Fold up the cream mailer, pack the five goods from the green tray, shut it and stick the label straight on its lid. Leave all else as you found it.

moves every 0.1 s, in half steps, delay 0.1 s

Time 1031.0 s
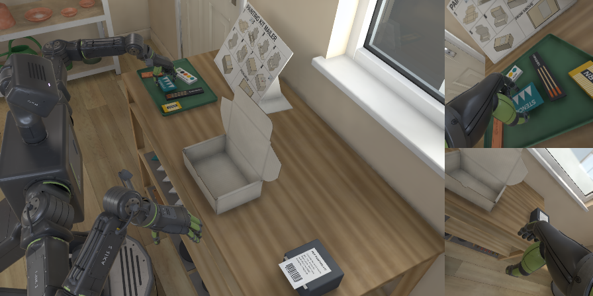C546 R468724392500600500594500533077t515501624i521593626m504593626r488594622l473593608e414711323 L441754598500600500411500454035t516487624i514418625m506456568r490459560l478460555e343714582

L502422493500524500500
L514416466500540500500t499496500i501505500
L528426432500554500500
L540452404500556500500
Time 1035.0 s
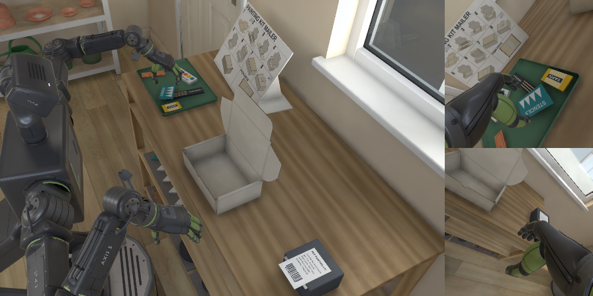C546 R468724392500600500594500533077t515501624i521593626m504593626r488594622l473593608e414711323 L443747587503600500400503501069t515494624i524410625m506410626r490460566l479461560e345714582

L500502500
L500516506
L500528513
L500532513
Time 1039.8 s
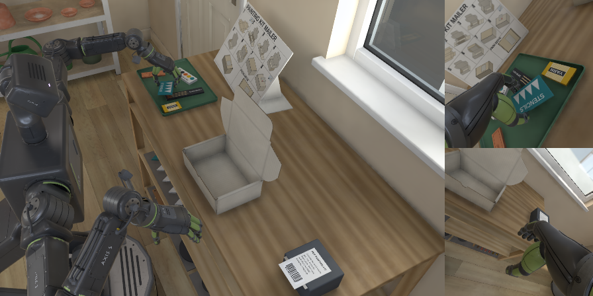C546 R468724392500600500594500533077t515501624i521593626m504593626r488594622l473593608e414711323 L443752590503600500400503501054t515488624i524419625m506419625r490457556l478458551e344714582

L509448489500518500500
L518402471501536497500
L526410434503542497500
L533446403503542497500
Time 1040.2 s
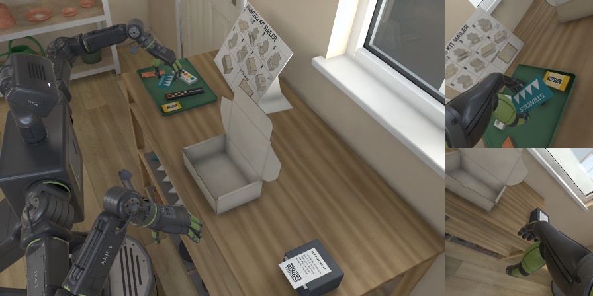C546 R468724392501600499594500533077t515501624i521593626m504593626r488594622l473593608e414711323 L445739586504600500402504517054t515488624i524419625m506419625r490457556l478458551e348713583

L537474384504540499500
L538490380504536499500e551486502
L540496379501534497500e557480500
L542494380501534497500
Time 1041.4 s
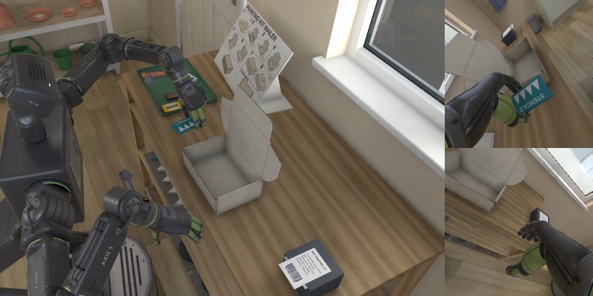C546 R469724392500600500594500533077t515501624i521593626m504593626r488594622l473593608e414710323 L475733509509600503441503581054t515488624i524419625m506419625r490457556l478458551e398702575

L574498399499510498500e593486425
L574496399501508497500e586484416
L572494400501508497500e581488407
L572496400499508498500e576494399
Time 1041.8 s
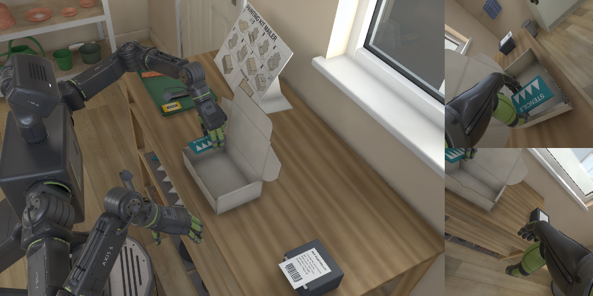C546 R469724392500600500594500533077t515501624i521593626m504593626r488594622l473593608e414711323 L494733484509600503448502585054t515488624i524419625m506419625r490457556l478458551e423699553

L571504404499508498500e566502395
L566520414501508497500e554512397
L548552442e537530428
L528580470e517544469
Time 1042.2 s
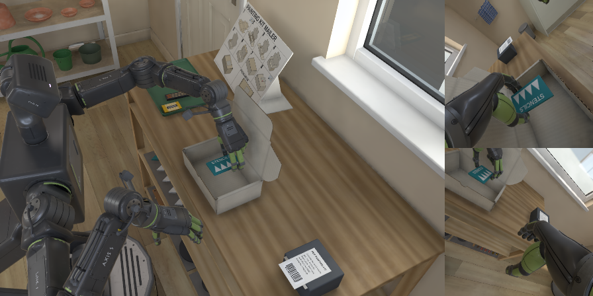C546 R469725392500600500594500533077t515501624i521593626m504593626r488594622l473593608e414711324 L507739465509600503453502588054t515488624i524419625m506419625r490457556l478458551e435702532

L510592492499500496500e508548497
L499588503e503546508
L497562505
L499536503
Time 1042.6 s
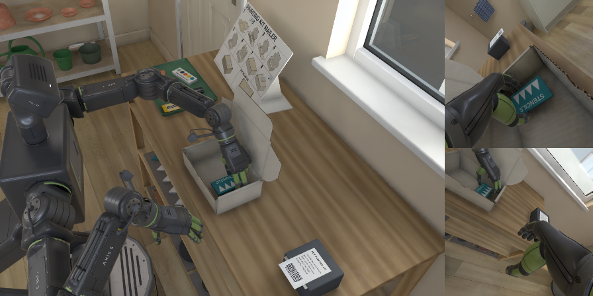C546 R469724392500600500594500533077t515501624i521593626m504593626r488594622l473593608e415711324 L509757464510599503453502588054t515488624i524419625m506419625r490457556l478458551e436711532

L498512501
hold
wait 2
L499498503
hold
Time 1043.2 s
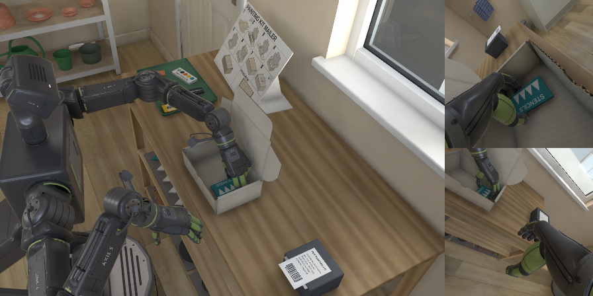C546 R469724392500600500594500533077t515501624i521593626m504593626r488594622l473593608e415711324 L509758464511599503453502588054t514488624i524419625m506419625r490457556l478458551e436712532

hold
L498498501
Lt501495500i500503500m500502500
Lt500499500i500501500m500501500
Lt500502500i500498500m500498500
Lt500504500i500496500m500496500
Lt500504500i500495500m500495500
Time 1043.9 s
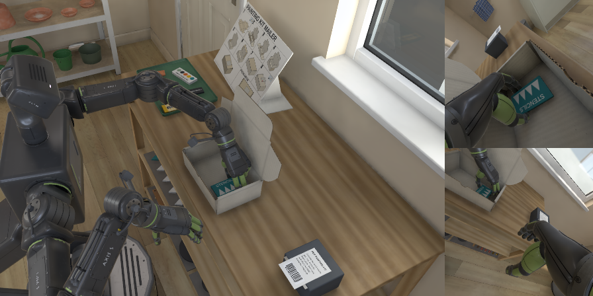C546 R469724392500600500594500533077t515501624i521593626m504593626r488594622l473593608e415711324 L509758464511599503453503588057t514489624i524418626m506418625r490457556l478458551e436712532

Lm500497500
Lt500503500
Lt500503500
L498482501
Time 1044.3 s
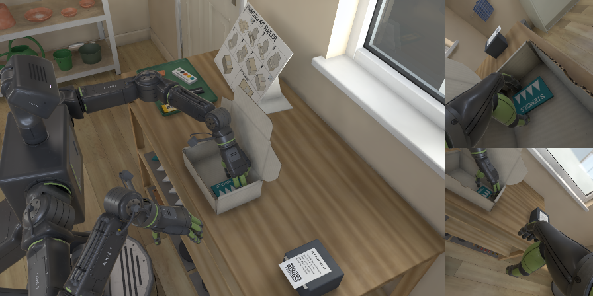C546 R469724392500600500594500533077t515501624i521593626m504593626r488594622l473593608e415711324 L509758464511599503453503588064t514493624i524414626m506414625r490457556l478458551e436712532

L497444499497498505500
L494406502497494509500t501500500r500501504l501501503
L486390515496488514500t501499500l500501503
L471400539496484514500r500502507l501502506e479440526
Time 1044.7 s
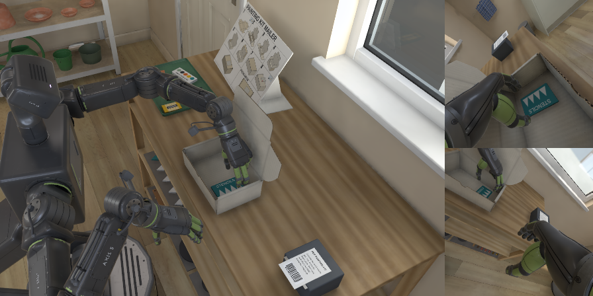C546 R469724392500600500594500533077t515501624i521593626m504593626r488594622l473593608e415711324 L508741465504600501449501586065t515494624i524414626m506414625r490458559l478459553e436704531

L448436570497478509500r500500504l500501503
L432472593499474504500r500499503
L426492605499472503500r500500502l500500502
L426498607498472501500r500500502e419492605
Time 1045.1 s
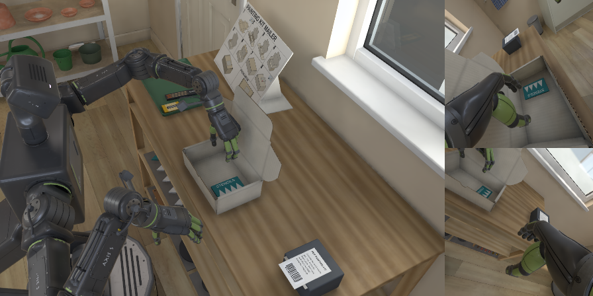C546 R469724392500600500594500533077t515501624i521593626m504593626r488594622l473593608e415711324 L494733483500600500434500575065t515493624i524414626m506414625r490458563l478460556e424697551

L426504607500472500500e412494595
L424504606501472502500r500501501l501500502e405500587
L426500607501472502500r500501501e402508577
L432498611500472500500e400508565
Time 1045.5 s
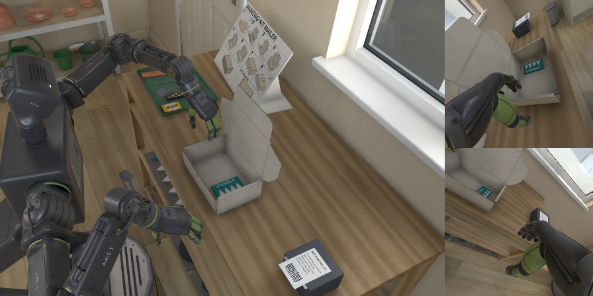C546 R469724392500600500594500533077t515501624i521593626m504593626r488594622l473593608e414711324 L480733503500600499421501561065t515493624i524414626m506414625r490459565l478460558e409697566

L443502618501468502500r500501501
L456506620501464502500
L471510622501462502500
L482510622501460502500
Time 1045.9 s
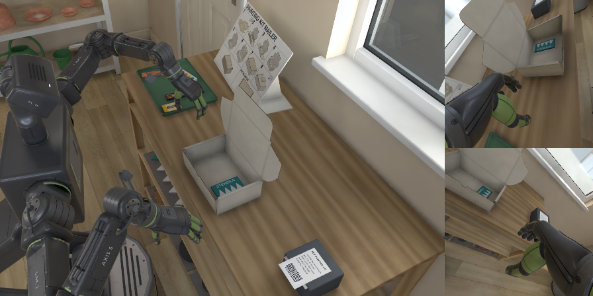C546 R469724392500600500594500533077t515501624i521593626m504593626r488594622l473593608e414711323 L469734528500600499408501539065t515493624i524414626m506414625r490460566l479460559e387700579

L489508624501458502500
L489504624503458501500e445508512
L491500623502460499500
L491500623502460499500
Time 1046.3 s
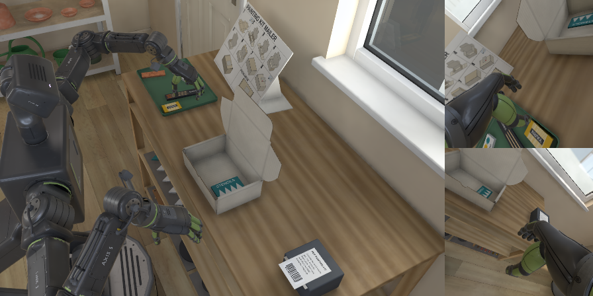C546 R469724392500600500594500533077t515501624i521593626m504593626r488594622l473593608e414711324 L466736559500600500400500505065t515493624i524414626m506414625r490460566l479460559e371704583

L486504623500458500500
L483506624500458500500
L483506624503458501500
L486506623503458501500
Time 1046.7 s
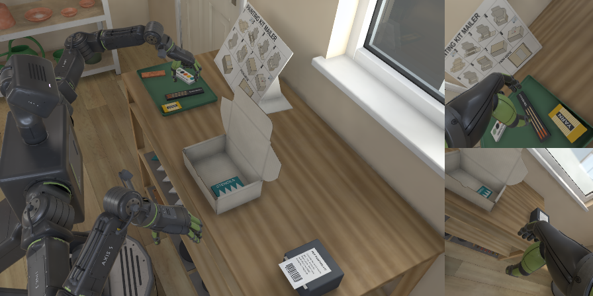C546 R469724392500600500594500533077t515501624i521593626m504593626r488594622l473593608e414711324 L462737586500600499404500474065t515493624i524414626m506414625r490460566l479460559e365707584

L489504624502458499500e500496500
L491514617502454499500e502498499
L493542597502448499500e508500499
L494562570501450502500e513508500
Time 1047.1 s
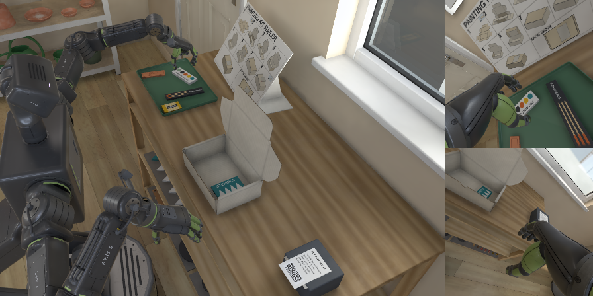C546 R469724392501600500594500533077t515501624i521593626m504593626r488594622l473593608e414711324 L460740608500600499416500446065t515493624i524414626m506414625r490460566l479460559e365707584

L498550532502466499500
L502530506502484499500
L501512497
hold
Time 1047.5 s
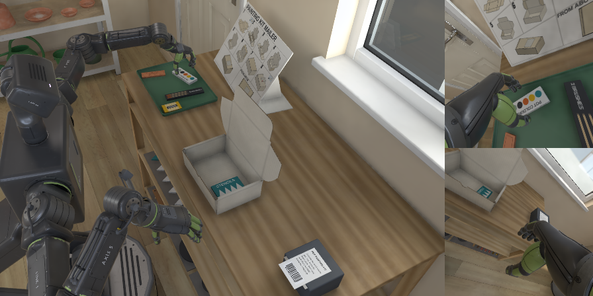C546 R469724392500600499594500533077t515501624i521593626m504593626r488594622l473593608e414711324 L459750615500600499429499429065t515493624i524414626m506414625r490460566l479460559e367709584

hold
L501518496502500499500
L502538493502498499500
L501538496
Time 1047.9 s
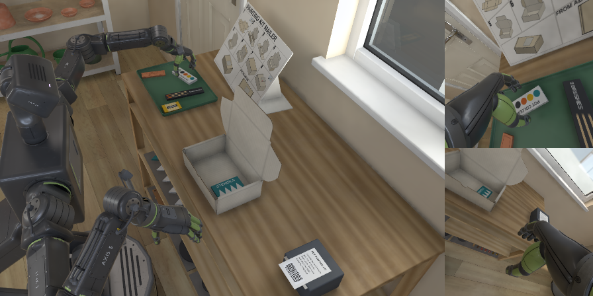C546 R469724392500600500594500533077t515501624i521593626m504593626r488594622l473593608e414711324 L460753614500600500429500429065t515493624i524414626m506414625r490460566l479460559e367709584

L501526497
L499514498
hold
hold
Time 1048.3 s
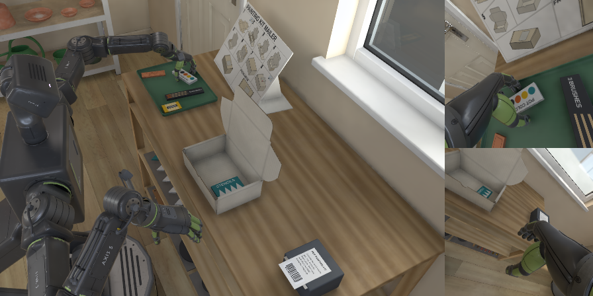C546 R469724392500600500594500533077t515501624i521593626m504593626r488594622l473593608e414711324 L460758614500600500430501429065t515493624i524413626m506414625r490460566l479460559e367711584

Lt500494500i500504500m500505500
hold
Li500504500
Lt500495500i500505500m500505500
Lt500495500i500505500m500505500
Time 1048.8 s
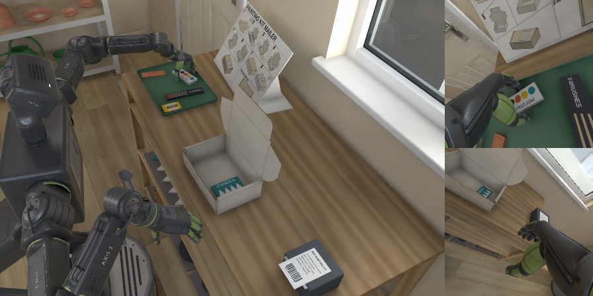C546 R469724392500600500594500533077t515501624i521593626m504593626r488594622l473593608e414711324 L460758614500600500430500429056t515488624i524417626m506419625r490460566l479460559e367711584

Li500505500
Lt500496500i500505500m500505500
Lt500496500i500505500m500504500
Lt500496500i500506500m500505500
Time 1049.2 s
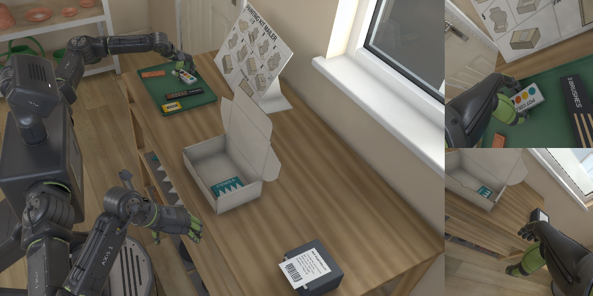C546 R469724392500600500594500533077t515501624i521593626m504593626r488594622l473593608e414711324 L460758614500600500430500429046t515484624i524423626m506424625r490460566l479460559e367711584

Lt500501500i500506500m500499500
Li500503500
Lt500495499m500502499
Lt501489499i499503499m500505499r500500497l500500498
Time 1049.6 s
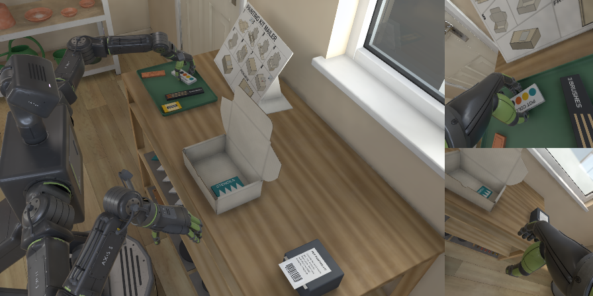C546 R469724392500600500594500533077t515501624i521593626m504593626r488594622l473593608e414711324 L460758614500600501430501429044t515484624i524426626m506425625r490460566l479460559e367711584

hold
Li499505499m500505499r500500497l501500497
Lr500500497
Ll501499498
Lr500500497l500500498
L500494500
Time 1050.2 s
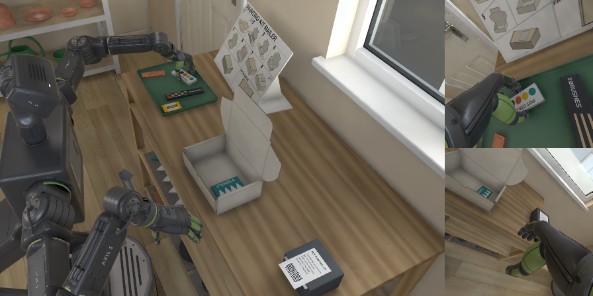C546 R469724392500600500594500533077t515501624i521593626m504593626r488594622l473593608e414711324 L460758614500600500430500429042t515483624i524426625m506426625r490460561l479460555e367711584

L499484498t500491499r500499497l500500498
L501464497500504500500
L499440498500512500500
L501420489500528500500r500499498l500499498
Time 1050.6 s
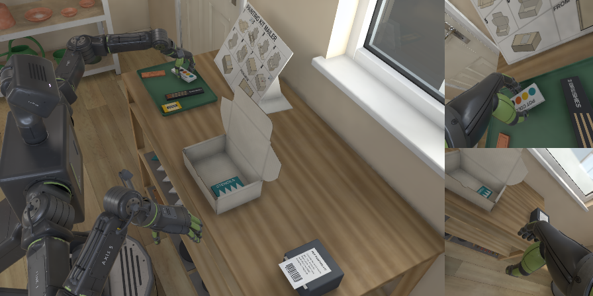C546 R469724392500600499594500533077t515501624i521593626m504593626r488594622l473593608e414711324 L460753614500600500428500430042t515483624i523426625m506426625r490459558l478460553e367710584

L502408474500548500500
L506420441500560500500
L507452403500560500500r500499499l500499499e491486499
L508478379500554500500
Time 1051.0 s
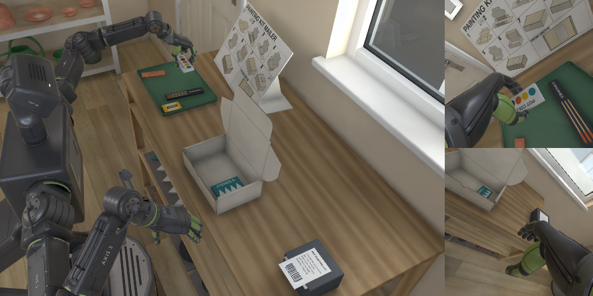C546 R469724392500600499594500533077t515501624i521593626m504593626r488594622l473593608e414711324 L460736605500600500408500461042t515483624i523426625m506426625r490459557l478459552e366707584

L510490374500550500500
L510494372498550501500
L507492371498550501500
L508492373498548501500
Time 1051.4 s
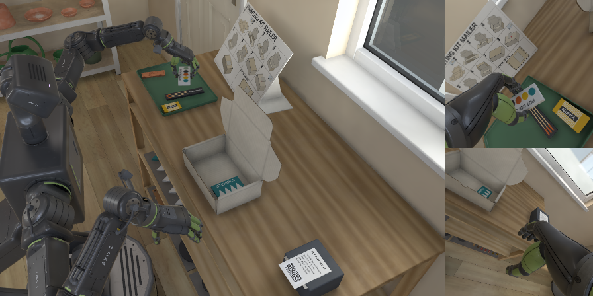C546 R469724392500600499594500533077t515501624i521593626m504593626r488594622l473593608e415711324 L463733574501600501400501503042t515483624i523426625m506426625r490458556l478458551e367706584

L512496372500548500500e532486495
L514500371500548500500
L514500377498548501500
L516500377499548503500
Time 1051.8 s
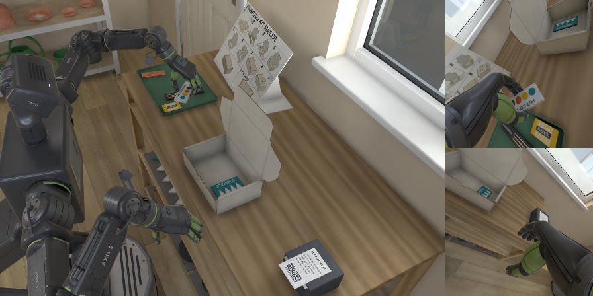C546 R469724392500600500594500533077t515501624i521593626m504593626r488594622l473593608e414711324 L465733547501600501408500539042t515483624i523426625m506426625r490458556l478458551e375704582

L518498372498548501500e570484481
L522496372498546501500e581478471
L530496376500540500500e585484465
L542500380500532500500e594486454
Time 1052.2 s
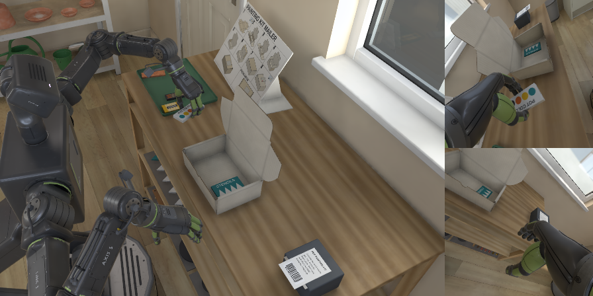C546 R469724392500600499594500533077t515501624i521593626m504593626r488594622l473593608e414711324 L471733519500600501426499567042t515483624i523426625m506426625r490458556l478458551e393700576

L550502386498526501500e593486445
L560502389497520499500e594488435
L566502389499516498500e594492422
L567500391499516498500e591496412
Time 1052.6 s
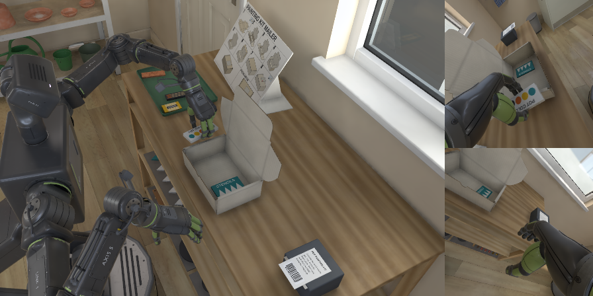C546 R469724392500600499594500533077t515501624i521593626m504593626r488594622l473593608e414711324 L484734494500600501438499579042t515483624i523426625m506426625r490458556l478458551e414697562

L566494394499516498500e582496405
L562494397499514498500e572498400
L559500400499514498500e566504394
L552518415499512498500
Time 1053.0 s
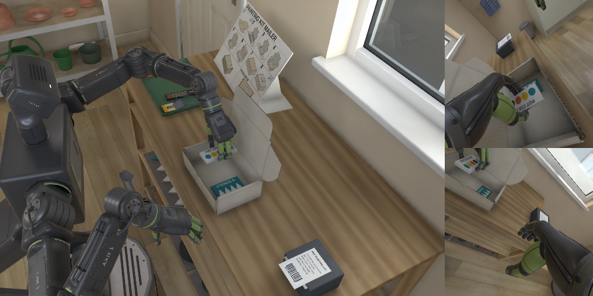C546 R469724392500600500594500533077t515501624i521593626m504593626r488594622l473593608e415711324 L498734471499600501448499586042t515483624i523426625m506426625r490458556l478458551e431697540

L540548436499508498500
L525576460499506498500
L511590484
L501580497e503538503
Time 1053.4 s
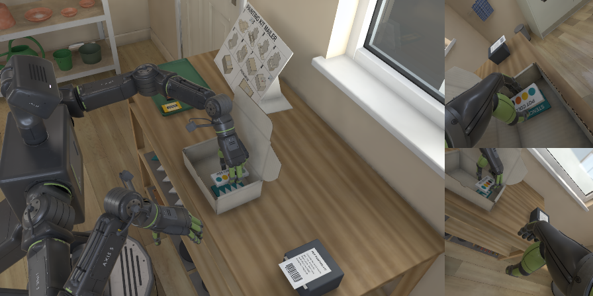C546 R469724392500600500594500533077t515501624i521593626m504593626r488594622l473593608e415711324 L504746460499600501453499588042t515483624i523426625m506426625r490458556l478458551e436703529

L499554503
L499526503
hold
hold
